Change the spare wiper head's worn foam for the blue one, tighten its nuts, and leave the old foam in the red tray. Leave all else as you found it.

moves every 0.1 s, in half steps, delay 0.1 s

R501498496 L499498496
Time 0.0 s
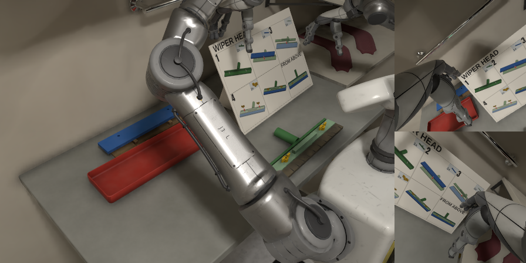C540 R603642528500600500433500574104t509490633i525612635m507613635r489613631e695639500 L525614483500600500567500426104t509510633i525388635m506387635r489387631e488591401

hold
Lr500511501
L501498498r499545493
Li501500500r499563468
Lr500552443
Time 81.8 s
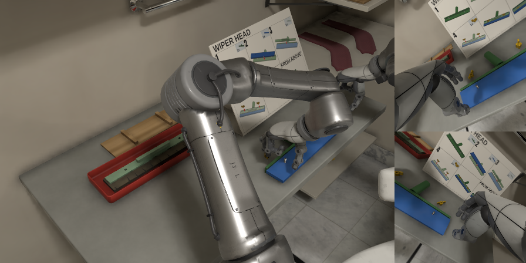C540 R612668481500600500429500570034t514526634i525576636m507576635r489543571e696659423 L556673428502600501572499431064t512489634i526409635m507409635r489457571e499590381

hold
hold
L486498501t501496500i500503500m500504500
L472498503t501493500i500507500m500507500
L453498508t502490500i500510500m500510500
L441498508500502500500t502489501i500511500m500510500
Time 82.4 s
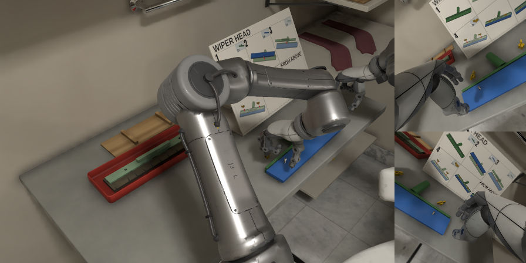C540 R612668481500600500429500570034t514526634i525576636m507576635r489543571e696659423 L553673429502600501572499431054t513484634i526414635m507414635r489457571e495590379

L426496513t502490501i500511500m500511500
L412496516500502502500t501491500i500505500m500505500e437510466
L400498517t501497500i500505500m500505500e432514459
L392496518i500501500m500501500e428518455
L388496519500502500500t500493498i499505499m500505499r500500499e428524453
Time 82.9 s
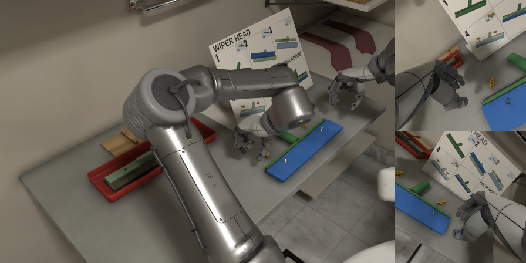C540 R612668481500600500429500570034t514526634i525576636m507576635r489543571e696659423 L534672433501600500571499430030t515472634i526426636m507426635r489457571e481593372

L387496521t500499500i500501500m500502500r500500501e432524453
L388496519500502502500t500495499i500503499m500503499r500500501
L390496520502502502500t501489497i500506499m500505498r500500497
L390496520t500501500i500499500m500499500r500500499
L387496521t499505501r500500501
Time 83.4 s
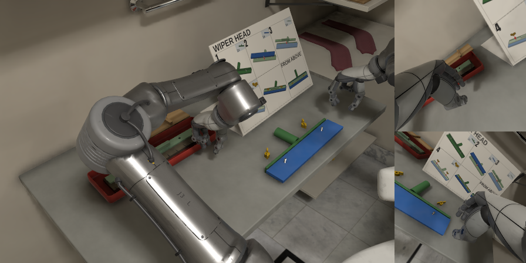C540 R612668481500600500429500570034t514526634i525576636m507576635r489543571e696659422 L502672440501600500570499428015t517463632i525432634m507432634r489456570e461600357

L388496519500502502500i500496501
L392496520r500500501e471522469
L400496519e478518476
L412498516e482518482
L431506511502502500500
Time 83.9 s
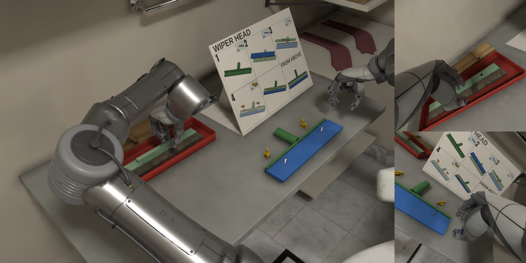C540 R612668481500600500429500570034t514526634i525576636m507576635r489543571e696659422 L474671446500600499569499427026t515470634i525428635m507428635r489457571e454606349

L449516509
L471522505
L490524499
L500516498
L502510498
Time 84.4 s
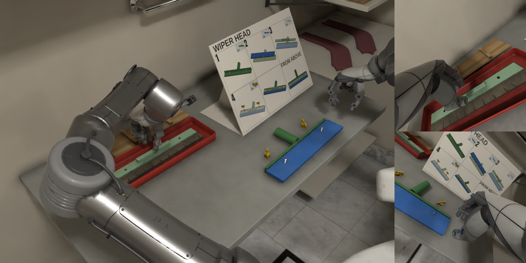C540 R612668481500600500429500570034t514526634i525576636m507576635r489543571e696659422 L465676448501600500568499427026t515470634i525428635m507428635r489457571e451609348

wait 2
L500498498
hold
Lt500499500i500502500m500501500
L502504500t501495500i500505500m500504500
L502512500i500505500
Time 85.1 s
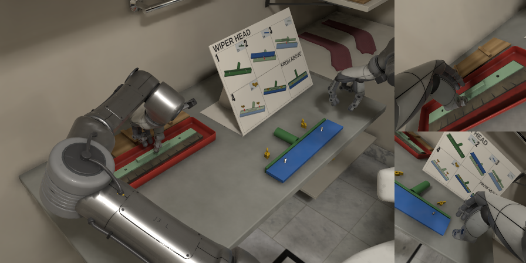C540 R612668481500600500429500570034t514526634i525576636m507576635r489543571e696659422 L465677448500600500568500427025t515470634i525429635m507429635r489457571e451609348

L502518500i500505500m500504500
L502518500t500497500i500505500m500504500
L502512500t500497500i500505500m500504500
L500506498t500497500i500506500m500504500
L500502498t500499500i500506500m500504500
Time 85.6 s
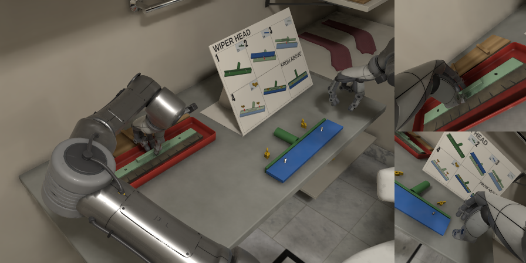C540 R612668481500600500429500570034t514526634i525576636m507576635r489543571e696659422 L465681448500600500568500427011t516464634i526438636m507436635r489457571e451611350

Lt500501500i500501499m500504500
Lm500505500
Lt501494498i499505498m500501499
Lt502485496i498509498m500504497r500500497
Lt502477492i498513496m499507495
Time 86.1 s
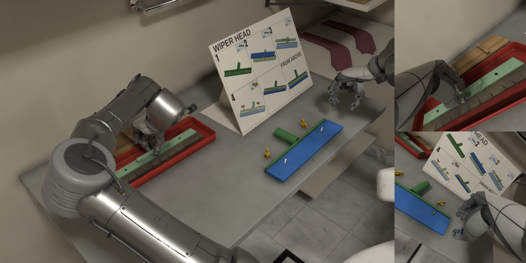C540 R612668481500600500429501570034t514526634i525576636m507576635r489543571e696659422 L465682448500600500568500427009t516464634i526440635m507439635r489457571e451611350

Lt502477492i497513496m499509496r500500497
Lt502478492i497513495r500500497
Lt502478492r500500497
Lt502478492r500500497
Lt502477492r500499497
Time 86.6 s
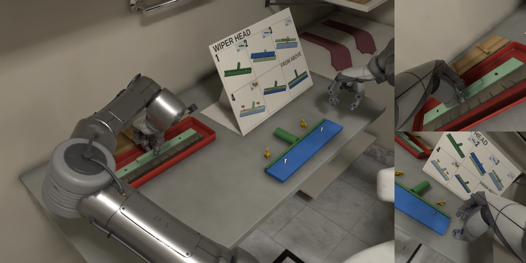C540 R612668481500600500429500570034t514526634i525576636m507576635r489543571e696659422 L465682448500600500568500427007t516463634i525441636m506440635r489457566e451611350

L502500498t502477492r500499497
Lt502477492r500499497
Lt502478492
R500498498 Lt502478492r500499498
Lt502478492
L500496498t502478492m500507496r500498499
L500490498t502478492i497513495
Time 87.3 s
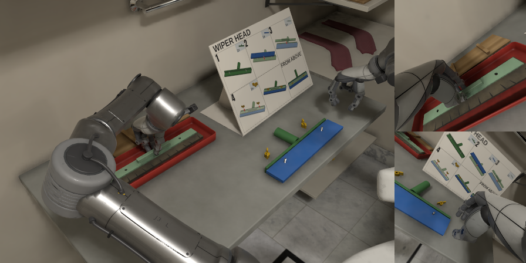C540 R612668481500600500429500570034t514526634i525576636m507576635r489543571e696659423 L466682448500600500568500427007t516463634i525441636m506440635r489454561e451611350

L502478498t502478491
L502466498t502478491
L511460493t501478492i498514494
L525462486t501479492
L548472478t501479492e512478501
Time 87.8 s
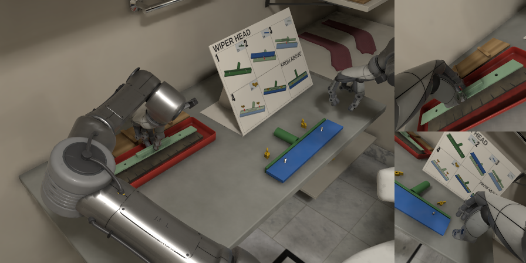C540 R612668481500600500429501570034t514526634i525576636m507576635r489543571e696659422 L467675448500600500568500427007t516463634i526440636m507439635r489453560e452608348

L567486470t501479492
L582496466500498502500t501479492
L590500462t501478492
L598498465t501478492
L601498471t501478492
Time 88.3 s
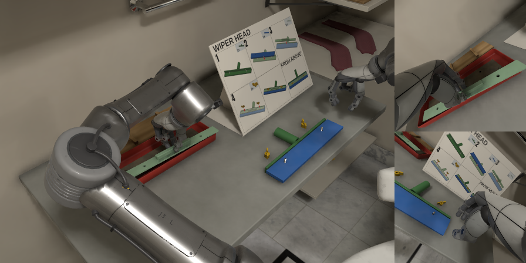C540 R612668481500600500429501570034t514526634i525576636m507576635r489543571e696659423 L486673440499600501569501427007t516463634i527441636m507439635r489453560e456603350

L600498479t501478492e542474546
L601500490498498498500t501478492e551474555
L602498500t501478492
L602500510t501478492
L599500515500500500500t501478492
